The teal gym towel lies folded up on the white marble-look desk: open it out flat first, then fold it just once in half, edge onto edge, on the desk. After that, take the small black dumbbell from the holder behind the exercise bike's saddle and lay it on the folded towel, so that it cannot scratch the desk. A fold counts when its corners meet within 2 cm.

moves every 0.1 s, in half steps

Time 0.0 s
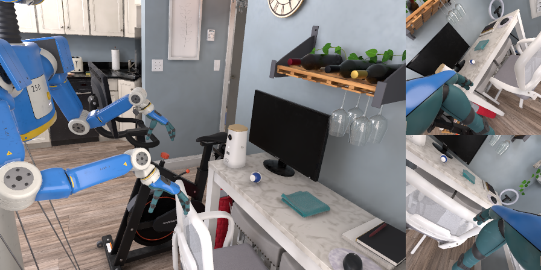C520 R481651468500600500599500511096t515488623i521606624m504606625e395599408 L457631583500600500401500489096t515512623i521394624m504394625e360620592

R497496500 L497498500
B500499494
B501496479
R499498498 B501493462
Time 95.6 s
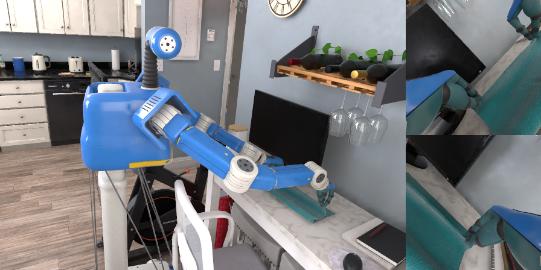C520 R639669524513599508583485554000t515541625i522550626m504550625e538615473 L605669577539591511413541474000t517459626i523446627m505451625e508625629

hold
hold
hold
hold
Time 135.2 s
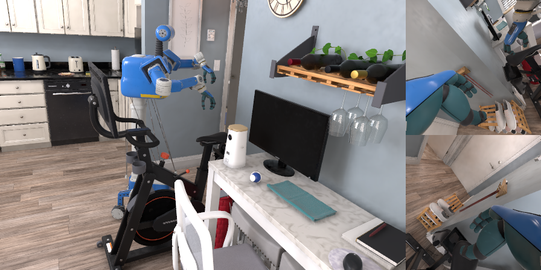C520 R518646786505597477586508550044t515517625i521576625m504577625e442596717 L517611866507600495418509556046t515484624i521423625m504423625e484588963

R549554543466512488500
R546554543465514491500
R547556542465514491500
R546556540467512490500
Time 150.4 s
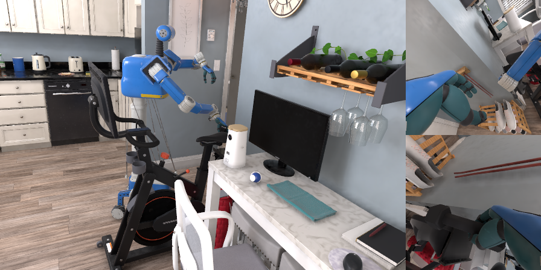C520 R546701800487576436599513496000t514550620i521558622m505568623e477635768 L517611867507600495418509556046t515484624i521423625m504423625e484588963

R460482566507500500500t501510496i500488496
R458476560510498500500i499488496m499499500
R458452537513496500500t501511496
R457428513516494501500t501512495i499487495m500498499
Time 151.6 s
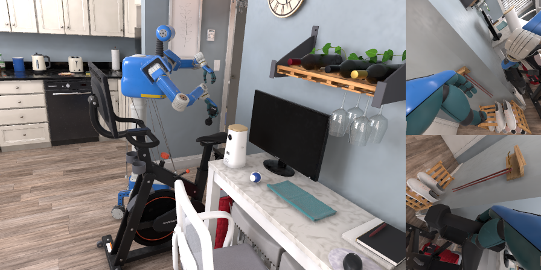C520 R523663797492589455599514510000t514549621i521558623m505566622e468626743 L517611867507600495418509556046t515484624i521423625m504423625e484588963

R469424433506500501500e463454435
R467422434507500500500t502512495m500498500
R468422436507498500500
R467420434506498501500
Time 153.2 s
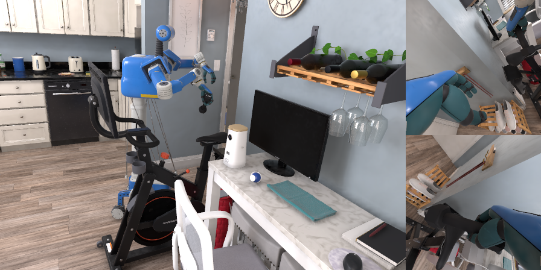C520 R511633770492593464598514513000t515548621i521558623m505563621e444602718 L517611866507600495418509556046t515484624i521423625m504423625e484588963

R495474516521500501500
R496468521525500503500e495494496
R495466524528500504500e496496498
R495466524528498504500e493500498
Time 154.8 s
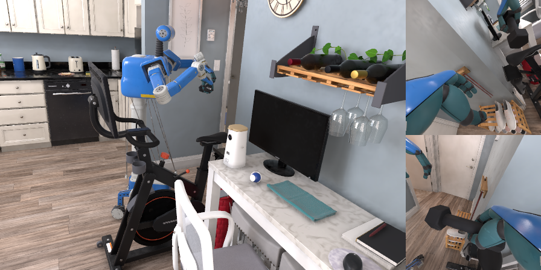C520 R509614790480591537596511525000t514548621i521558623m505563621e440609719 L517611866507600495418509556046t515484624i521423625m504423625e484588963

R496470521528500504500t504513495m500499499
R496472521528500504500
R496474518522500503500
R495478514517500502500
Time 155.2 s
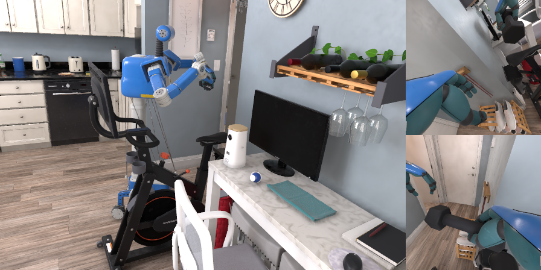C520 R509610794478583552596509527000t514548622i521558623m505563620e440614721 L517611866507600495418509556046t515484624i521423625m504423625e484588963

R496484508510500500500
hold
hold
hold
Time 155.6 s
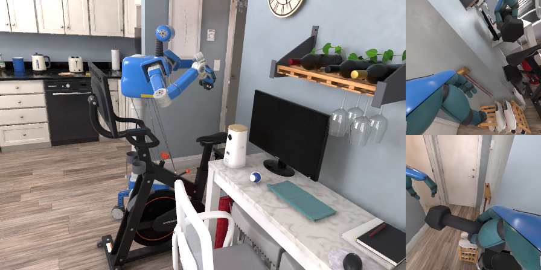C520 R509609794478581554596508527000t514548622i521558623m505563620e440615721 L517611866507600495418509556046t515484624i521423625m504423625e484588963

hold
R495494504
hold
Rt505514494i499485494
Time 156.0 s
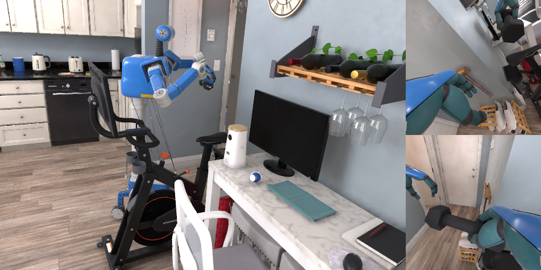C520 R509609795478581554596508527000t514548622i521558623m505563620e440615721 L517611866507600495418509556046t515484624i521423625m504423625e484588963

hold
hold
Re495488494
Re487458483
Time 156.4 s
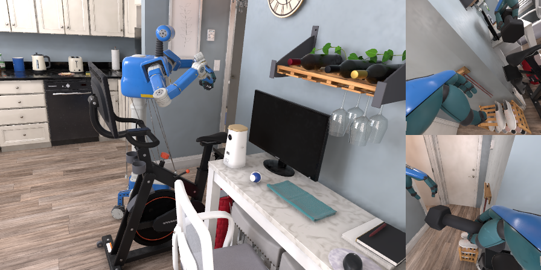C520 R509609795478581554596508527000t514548622i521558623m505563620e440614721 L517611866507600495418509556046t515484624i521423625m504423625e484588963

Re478438474
Re476432475
Re477430480
Re477428483
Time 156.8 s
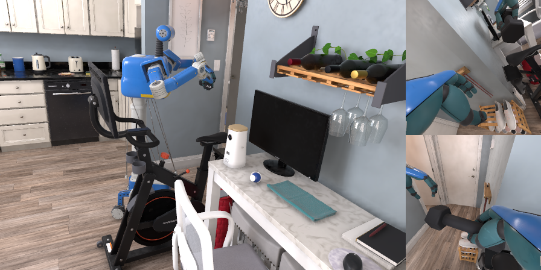C520 R509609795478581554596509527000t514548622i521558623m505563620e435601716 L517611866507600495418509556046t515484624i521423625m504423625e484588963

Re480440487
hold
hold
hold
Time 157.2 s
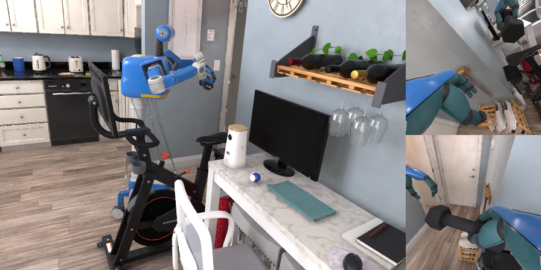C520 R509609795478581554596508527000t514548622i521558623m505563620e432593714 L517611866507600495418509556046t515484624i521423625m504423625e484588963

hold
R496488501 L497492502
R496480501e503484500 L495484504e499488498
R497468502e503470500 L495474504e500478497
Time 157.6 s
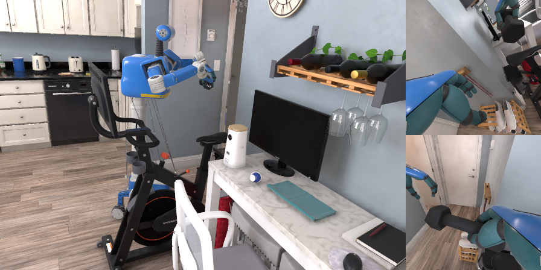C520 R509607795478581554596509527000t514548622i521558623m505563620e432592714 L517609866507600495418509556046t515484624i521423625m504423625e484587963

R497458502e506464501 L495464504e499468498
R494450502e506464501 L494454502e500460497
R496438501e507456502 L497444502e503452498
R496444501t506514494m500499499e507458502 L497448502e502456499
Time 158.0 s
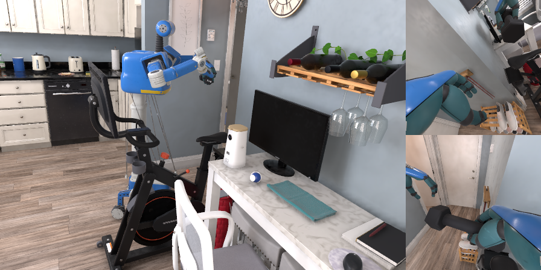C520 R509598795478581554596508527000t514548622i521558623m505563620e432583714 L517600866507600495418509556046t515484624i521423625m504423625e484579963

R497450502e506460501 L495454504e499460498
R497452502e506462501 L495456504e499462498
R497452502e506462501 L495460504e499464498
R496458501e503466500 L497462502e499464498
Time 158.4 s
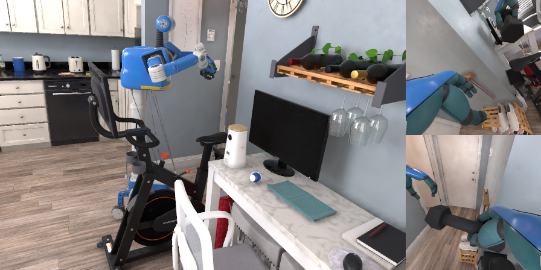C520 R509590795478581554596508527000t515548622i521558623m505562620e432575714 L517591866507600495418509556046t515484624i521423625m504423625e484570963

R494456502e503464500 L496460501e500464497
R494454502e504462502 L494458502e502464499
R497454502e506466501 L494462502e500466500
R497462502e506470501 L495468504e497470500
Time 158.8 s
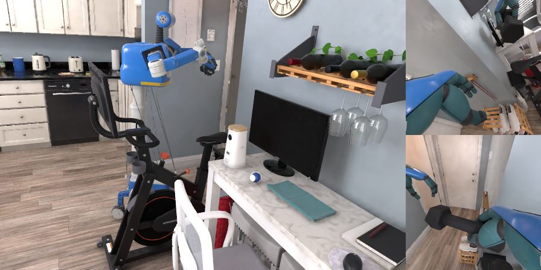C520 R509582795478581554596508527000t515548622i521558623m505562620e432567714 L517584866507600495418509556046t515484624i521423625m504423625e484563963

R497458502e504468502 L497464502e500468500
R496452501e503460500 L497456502e499460498
R496448501e503456500 L495452504e499454498
R494448502e506456501 L495452504e499458498
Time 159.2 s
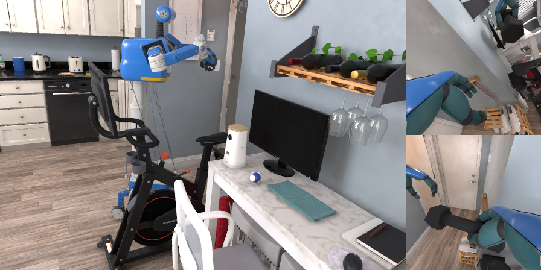C520 R509574795478581554596509527000t515548622i521558623m505562620e432559714 L517575866507600495418509556046t515484624i521423625m504423625e484554963

R494452502e506462501 L495456504e499464498
R496454501e503462500 L495458504e499464498
R497450502e506458501 L495454504e499458498
R497452502e506462501 L494458502e499460498
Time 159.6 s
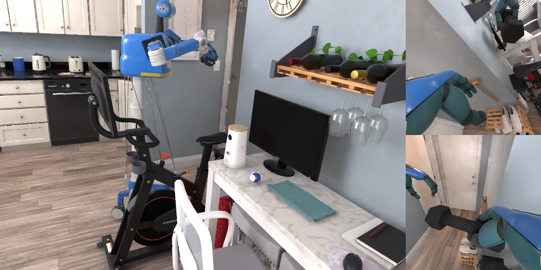C520 R509565795478581554596508527000t515548622i521558623m505562620e432550714 L517567866507600495418509556046t515484624i521423625m504423625e484546963

R497450502e506460501 L495456504e499460498
R494450502e504458502 L495456504e500458497
R494450502e503458500 L497456502e500460497
R494460502e503464500 L495466504e497466500
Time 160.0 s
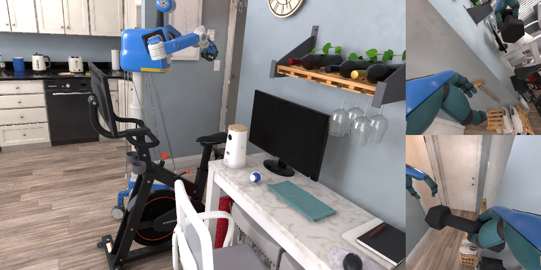C520 R509557795478581554596508527000t515548622i521558623m505562620e432542714 L517559866507600495418509556046t515484624i521423625m504423625e484537963

R497472502e503474500 L495476504e497476500
Re503490500 Le499488498
hold
R496492501
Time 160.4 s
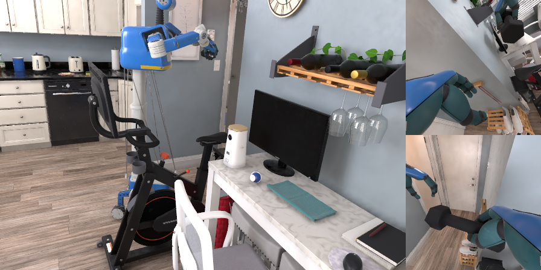C520 R509555795478581554596508527000t515548622i521558623m505562620e432538714 L517557866507600495418509556046t515484624i521423625m504423625e484534963

hold
hold
hold
Ri499484494m500501501 B498500500
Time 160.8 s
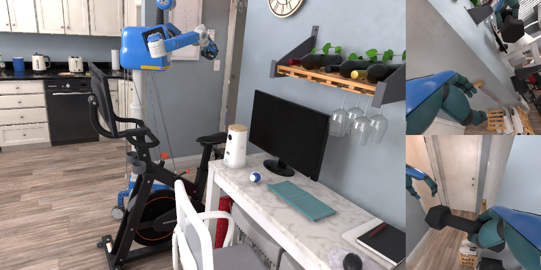C520 R509555795478581554596508527000t515548622i521558623m505562620e432538714 L517557866507600495418509556046t515484624i521423625m504423625e484534963

B495499501
L492496503 B491499502
B487498502
B482498502
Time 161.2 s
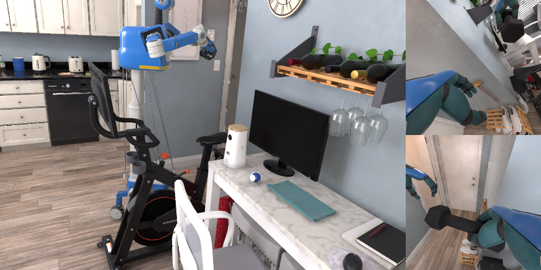C520 R506555795477581554596509527000t515548622i521558623m505563621e429538714 L513557867507600495417508556046t515484624i521423625m504423625e480534963

B478497503
B474497504
B471496504
B466495505
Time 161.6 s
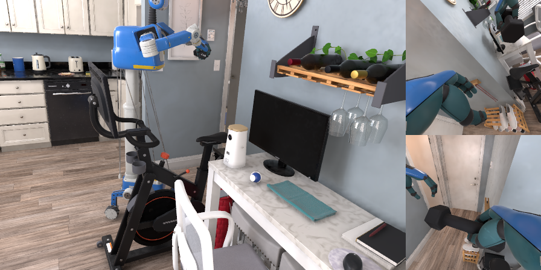C520 R494555796477581553595509528000t515548622i521558623m505563621e419538714 L501557867507600495417509555046t515484624i521423625m504423625e468534963

B463495506
B460495506
B456494506
B452493507
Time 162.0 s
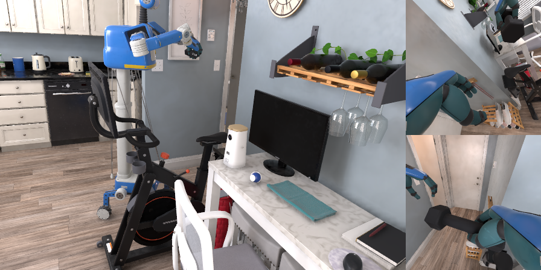C520 R477555796476581553595509530000t515548622i521558623m505563621e405538713 L483557868507600496416509553046t515484624i521423625m504423625e449534963

B449493507
B446493508
B443492508
B440492509
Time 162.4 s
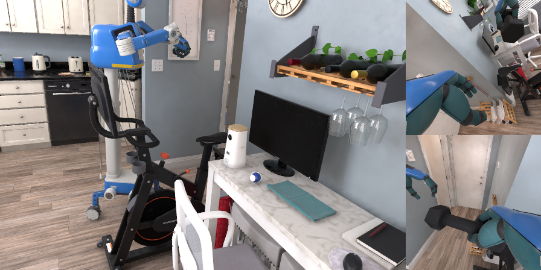C520 R455555796475581552594509532000t515548622i521558623m505563621e384538712 L459557868507600496414509551046t515484624i521423625m504423625e423534963

B439492509
B436491509
B433490510
B432490510
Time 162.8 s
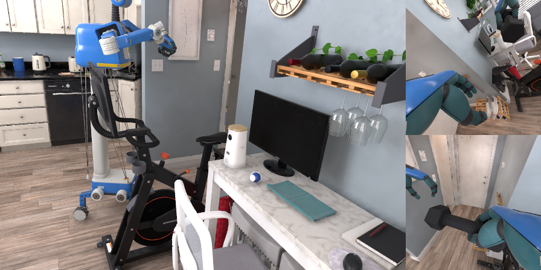C520 R428555796473581552593509535000t515548622i521558623m505563621e361538709 L430557868508600496413509549046t515484624i521423625m504423625e393534962

B429490510
B428490510
B428490511
B426490511
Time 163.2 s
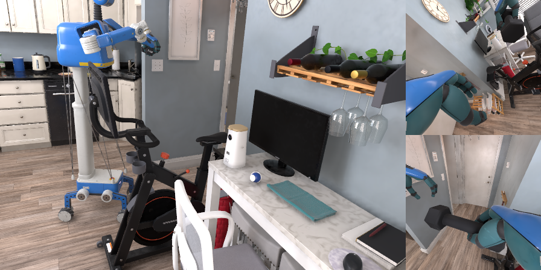C520 R398555795472581551592508538000t515548622i521558623m505563621e335538706 L398557867508600496412509546046t515484624i521423625m504423625e358534959

B425490511
Rt506515494i498484493m500499500 B424490511
B425489511
B423489511
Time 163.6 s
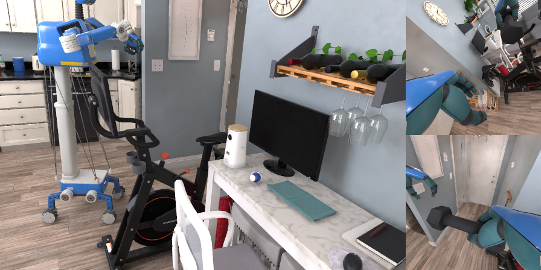C520 R368555793470581550591509541000t514547622i518558623m505562621e307538702 L365557865508600496410509543046t515484624i521423625m504423625e322534955

B424489511
Rt508516493i502485494 B423489511
B424489511
B424490511
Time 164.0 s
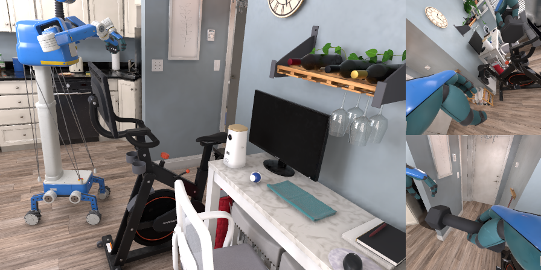C520 R336555789468581549589508544000t515547622i521558623m505562621e279538696 L331557861508600497409509540046t515484624i521423625m504423625e285534950

Rt506515493i499484493 B426490511
B428490511
B429490510
B430490510
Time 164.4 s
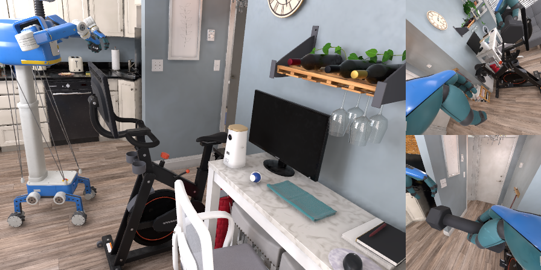C520 R307555785467581548588508547000t515548622i520558623m505562621e252538690 L299557857508600497407509537046t515484624i521423625m504423625e251534945

B430490510
B434491510
B435491510
B437491509
